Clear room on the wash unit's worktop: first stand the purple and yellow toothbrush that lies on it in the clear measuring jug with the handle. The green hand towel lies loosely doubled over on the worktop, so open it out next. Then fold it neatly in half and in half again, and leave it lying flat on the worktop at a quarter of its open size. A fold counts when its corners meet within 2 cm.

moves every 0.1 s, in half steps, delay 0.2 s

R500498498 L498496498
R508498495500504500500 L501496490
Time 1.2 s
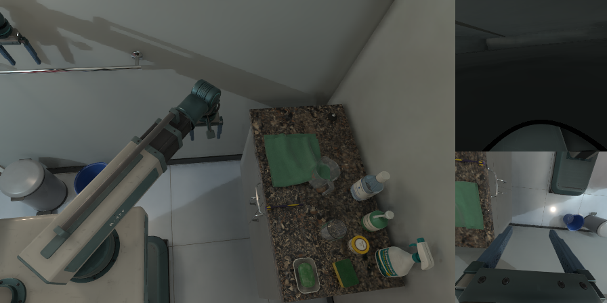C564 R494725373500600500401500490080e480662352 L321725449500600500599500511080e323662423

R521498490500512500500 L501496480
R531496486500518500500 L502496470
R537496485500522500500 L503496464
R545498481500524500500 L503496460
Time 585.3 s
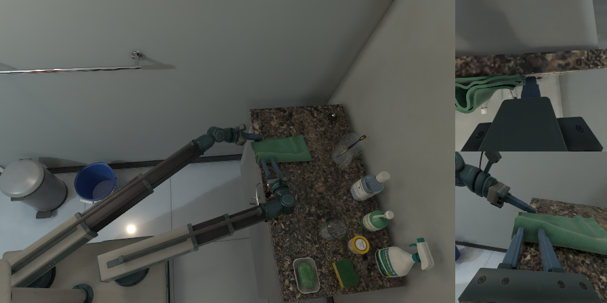C564 R563793385481533592598500520030e551772318 L560799416588543520477500597000e486772387

R495500516
R495500516496500498500
R497502518
R495502518496500500500
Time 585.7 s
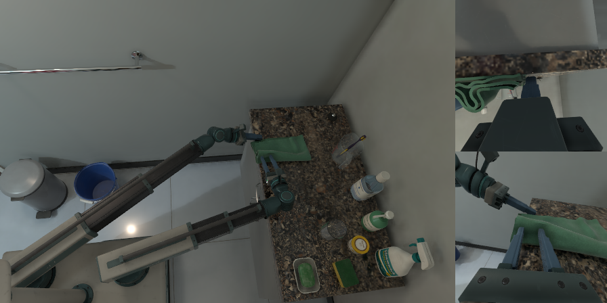C564 R563793388481534592598500520030e551772322 L560799416588543520477500597000e486772387

R495500518
R495498518498500500500
R495496518
R495496516
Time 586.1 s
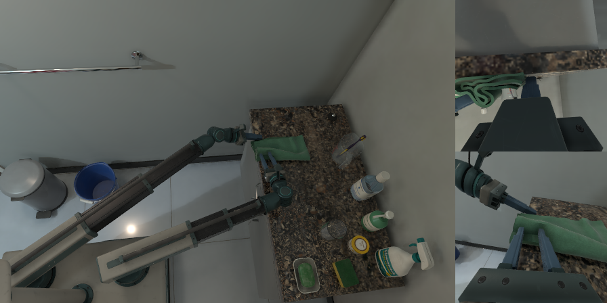C564 R562795392481536591598500520030e550772325 L560799416588543520477500597000e486772387

R495496516
R495496514
R497494514
R497494512
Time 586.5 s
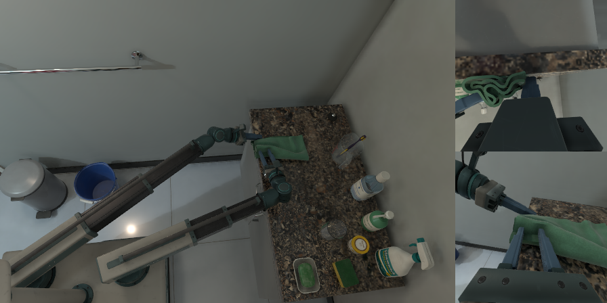C564 R561795396481537591598500520030e550772329 L560799416588543520477500597000e486772387

R497494510
R497494508
hold
hold
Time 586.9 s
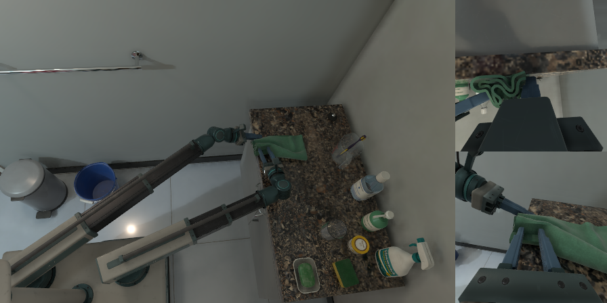C564 R561795399481537591598500520030e550772331 L560799416588543521477500597000e486772387

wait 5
R498494498
R498494494
R499494492
R501494490
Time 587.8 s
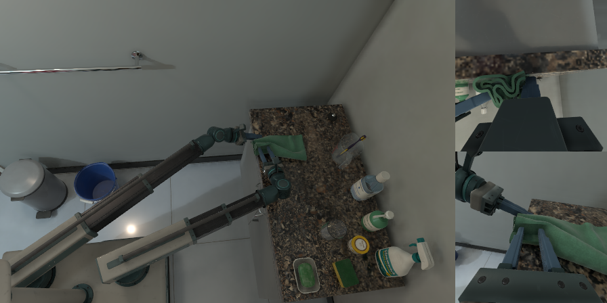C564 R561795399481536591598500520030e550772332 L560799416588543520477500597000e486772387

R501494488
R501494488
R501494486
R501494484
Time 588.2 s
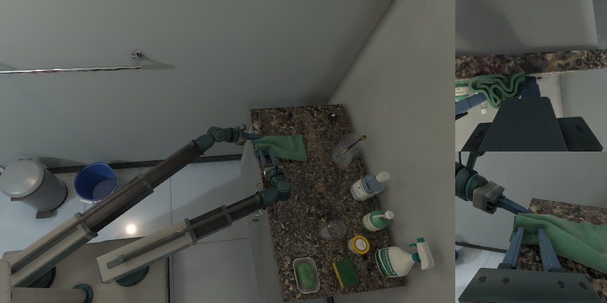C564 R561795397481536591598500520030e550772330 L560799416588543520477500597000e486772387

R501494482
R501494482
R501494480
R502494478
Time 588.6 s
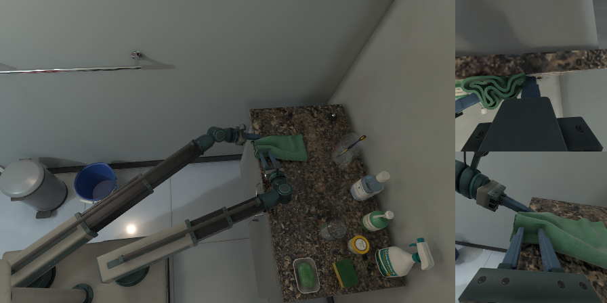C564 R562795394481536591598500520030e550772327 L560799416588543520477500597000e486772387

R502494476
R502494478
R504496478
R504496476
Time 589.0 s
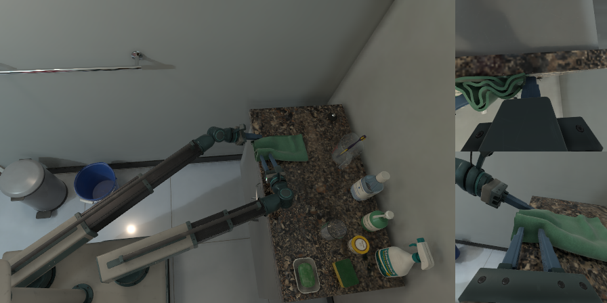C564 R562795389481536591598500520030e551772323 L560799416588543520477500597000e486772387

R502496476
R502496476
R502496478
R501498480498500500500
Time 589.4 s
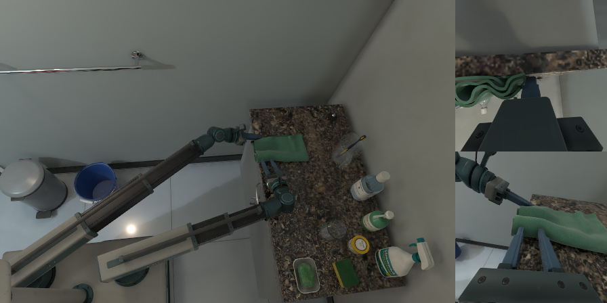C564 R563795385481537591598500520030e551772319 L560799416588543520477500597000e486772387

R501498482
R501496484
R499496484
R499496486498500498500
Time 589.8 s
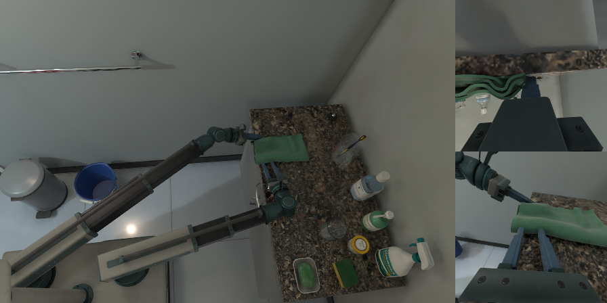C564 R564795381481537591598500520030e552772316 L560799416588543520477500597000e486772387

R499496490
hold
hold
hold
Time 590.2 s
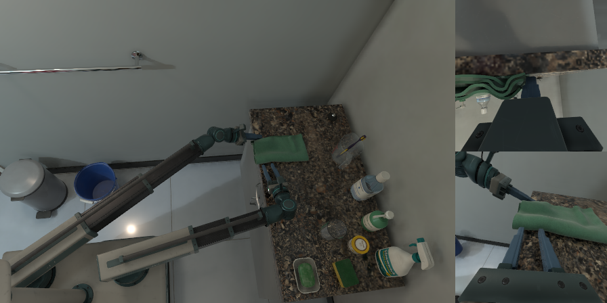C564 R564796378482538591598499520030e551772314 L560799416588543520477500597000e486772387

L498496502500498500500
L498496506
L496494506500496500500
L493494508
L494494506500496500500
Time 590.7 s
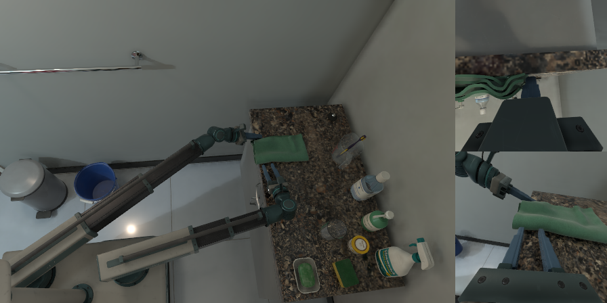C564 R564796378482538591598500520030e551772314 L560799417588543521476500597000e486772387

L491494507500496500500
L490494505500496500500
L486494505
L486492503
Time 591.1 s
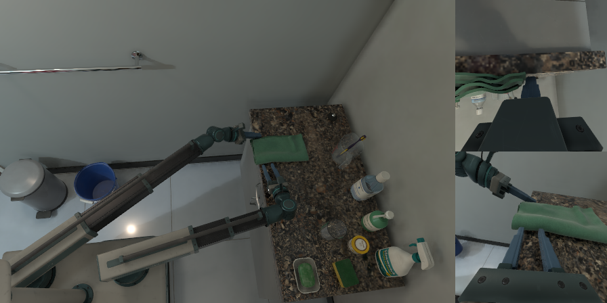C564 R564796378482538591598500520030e551772314 L559799419587543524473500596000e485772387

L484490503500500498500
L482486503500500496500
L480486503502500494500
L478484502502500494500
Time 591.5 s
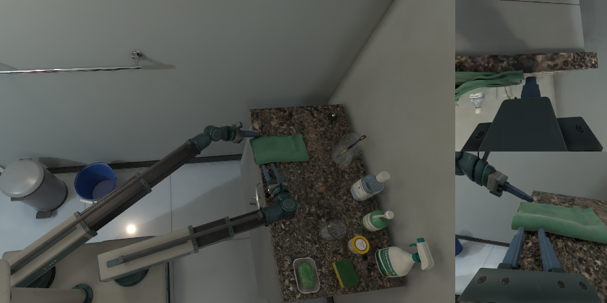C564 R564796378482538591598500520030e551771314 L556798420587542525472501596000e482771388

L476484502502500494500
L476484500502500494500
L476484498502500494500
L478484496500500494500
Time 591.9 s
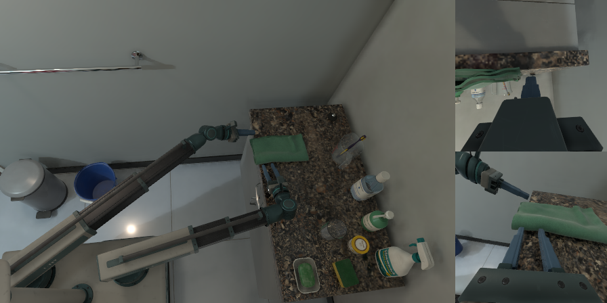C564 R564796378482538591598500520030e551771314 L551795421589538525472500596000e477771388

L482486497500500494500
L488490497
hold
hold
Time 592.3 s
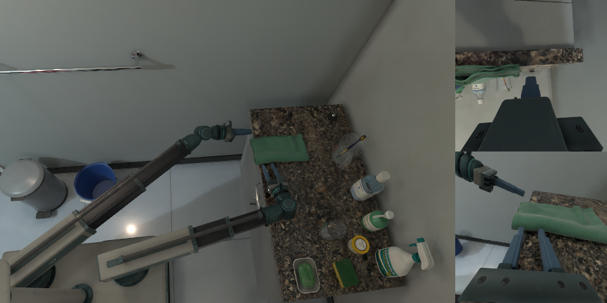C564 R564796378482538591598500520030e551771314 L547793420590535526472501596000e472771387

hold
R500490500504500500500 L496494498508502501500
R500486498506500502500 L494494498514506503514
R500484498506500502500 L492494497518508503506
R500482500508500501505 L492494497520510503507
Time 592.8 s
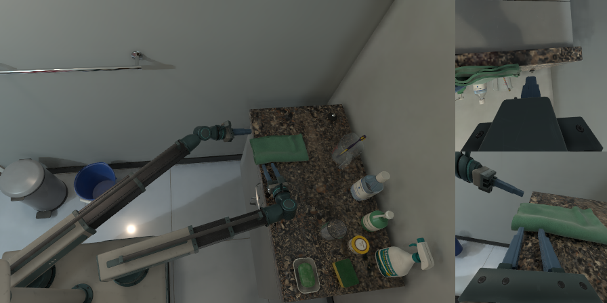C564 R564795378481537591598500520030e552771314 L546793420590534526474497596000e471771387

R500480500508500501500 L492494495520510503500
R500480500508500501503 L494494496520510503508
R500482500506502500500 L494494496522510504500
R502484500506502502500 L492494497524510506503
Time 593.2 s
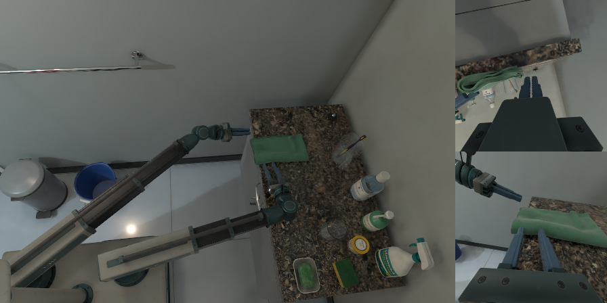C564 R565792378481532593598500520031e552771313 L545793420591533524481482596003e470771387

R504486500 L490492495526510506500
R506490502502500500505 L492492495526512504500
R513492511502502500500 L492494495526512504500
R522494522502504500509 L492494495526512506504
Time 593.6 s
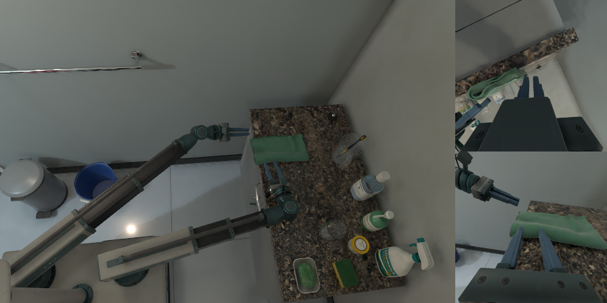C564 R566790379481529594598500519033e553771313 L544792419592532523490464593008e468771387

R532494528 L494494496526512506500
R538494531502504500513 L494494496526512504500
R542494535502504500500 L494494496526512504500
R541494537500506500500 L492494493526512504503
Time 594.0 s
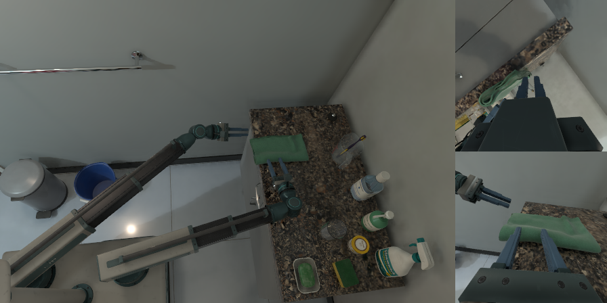C564 R572789384483528595598500517046e557771316 L543792418592532521500446584012e467771387

R540494533500506500500 L492494493526512504500
R534494527500506498500 L494494496526510504500
R525498518498506498500 L496494496526510504500
R515504511496504500505 L496494494524510504503
